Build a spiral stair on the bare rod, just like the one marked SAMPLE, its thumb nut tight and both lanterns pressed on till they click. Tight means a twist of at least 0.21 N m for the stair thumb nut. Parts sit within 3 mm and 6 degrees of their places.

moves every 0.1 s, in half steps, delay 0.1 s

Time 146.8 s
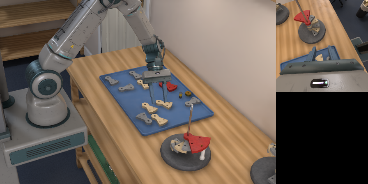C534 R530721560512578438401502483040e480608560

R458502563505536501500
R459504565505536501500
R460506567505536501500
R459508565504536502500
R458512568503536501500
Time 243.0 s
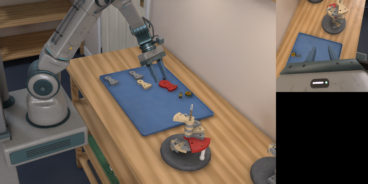C534 R533707583541582460431500428045e476601548

R469524594500504500500
R467528595
R467530595500502500500
R469530594502504499500
R469532594e514554568
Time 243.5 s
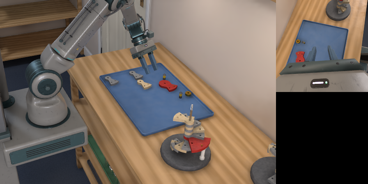C534 R524714609540582459429500430040e483612566

R469534591500502500500
R469536591500502500500
R469538591500504500500
R468536592
R468534592502502499500
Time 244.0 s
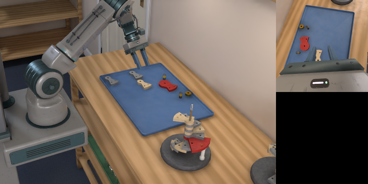C534 R516723634539582457426500432040e484628586

R467534591502502499500e481570568
R468536590500502500500
R471538586500502500500
R472538580502502499500
R480542553502502499500
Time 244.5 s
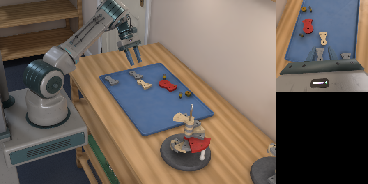C534 R507733659537582456425499434040e477647605

R491544524
R500534507
R499520503
R501512502
R501508502
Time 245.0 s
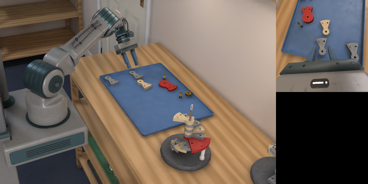C534 R504742666537582456424500435040e473659612

R501504502
R498502501
hold
hold
hold
R499516498
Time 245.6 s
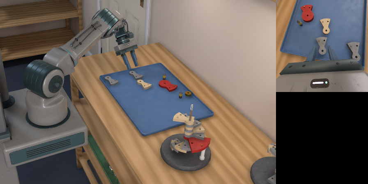C534 R504744667537582457424500435040e473660612

R499532498
R500538500500498500500
R500532500
R500524500
R500514500
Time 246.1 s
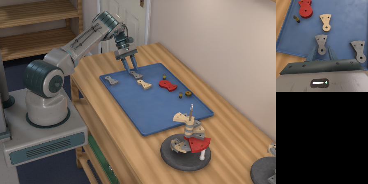C534 R504751666538582457425500434040e472664613

hold
R499502498
R500502500500500500481
hold
hold
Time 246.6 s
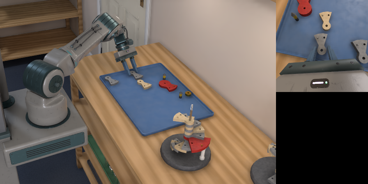C534 R504753666538582457424500434031e472665614

hold
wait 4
R500482500
R501462497e509478492
R506442483500508500500
R512434465500516500500
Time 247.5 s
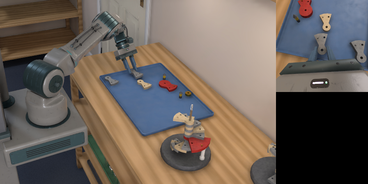C534 R504749666538582457425500434030e473663613

R520432442500526500500
R525434423498534501500
R529434414498536501500
R529434414500538500500
R527436418500538500500e536444438
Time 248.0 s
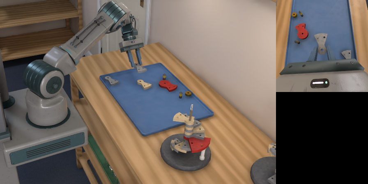C534 R509732650527582449411500454030e481646602

R526436421498538501500
R526436421498538501500
R525436419500538500500
R527440418500538500500
R527444418498538501500
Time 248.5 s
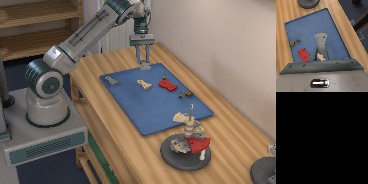C534 R516715629508582443401501487030e488631585

R528446420498536501500
R528444420500536500500e510466437
R528448420500538500500
R528456420498538501500
R527462422498536501500
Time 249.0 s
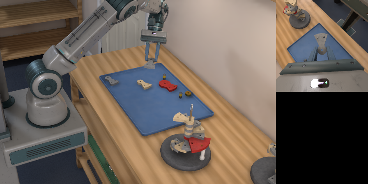C534 R523700606488582444402501522030e490621568

R527464422500536500500
R527468422500538500500
R527474422500538500500
R529478421500536500500
R530480420500536500500e510494448
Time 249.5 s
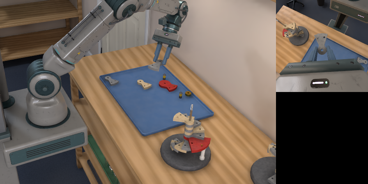C534 R530691585469582452416500554030e490615554

R529486421500538500500
R528490424498536501500
R525494423498536501500
R525498423500536500500
R529502421500538500500
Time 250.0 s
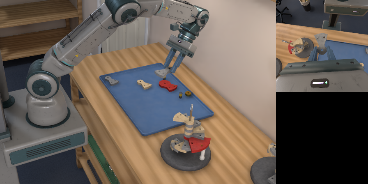C534 R537688565455582464439500579030e493614542

R531502425500538500500
R532502427500536500500
R530502428500536500500
R529502426500536500500
R531504425500536500500
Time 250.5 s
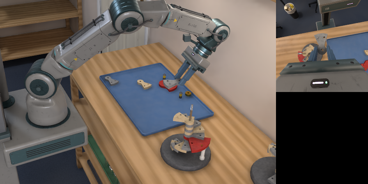C534 R545688544445582482470500595030e496617531

R532502424500538500500e519530452
R532504427500536500500
R525514439500528500500
R517524461500520500500
R508524482
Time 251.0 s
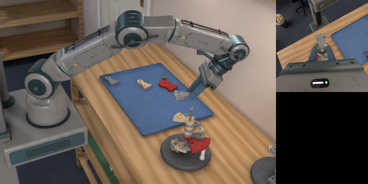C534 R553690525443582501501500600030e501625520

R503518494
R500512500
R500508500
R500506500
hold
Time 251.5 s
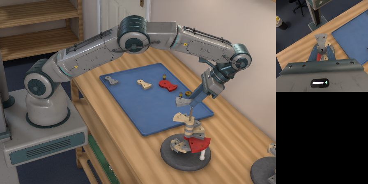C534 R554694523443582503505500600030e502628518

hold
hold
R498502501
R498504501
R500506500
R500508500
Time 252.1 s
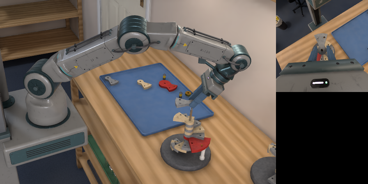C534 R554695523443582503505500600030e502628518

hold
R500502500
R500502500
hold
hold
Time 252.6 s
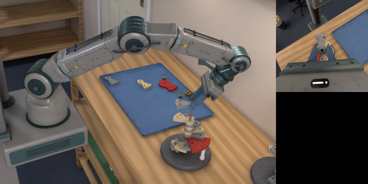C534 R554697523443582503505500600030e503628518

R498500501
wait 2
R500504500
R500510500
R500518500
R500522500
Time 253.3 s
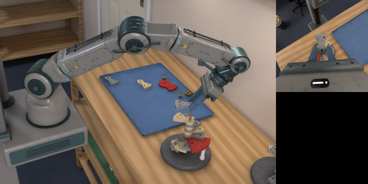C534 R554698523443582503505500600030e503628518

R500526500
R500532500
R500544500
R502560499
R503558501
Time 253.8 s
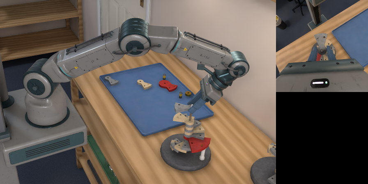C534 R554702523443582503505500600032e504630518

R501548502
R500518500
R498504501
hold
hold
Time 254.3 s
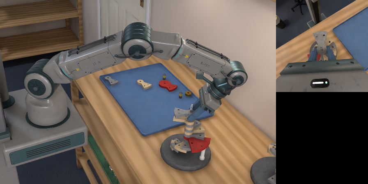C534 R554710523443582503505500600030e506633518

hold
R500502500500502500500
hold
R500504500500502500500
R500506500
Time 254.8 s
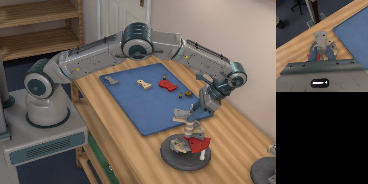C534 R554711523443582504506500600030e506633517

hold
R498502501
R498500501500502500500
R498500501500502500514
R498500501500500500506
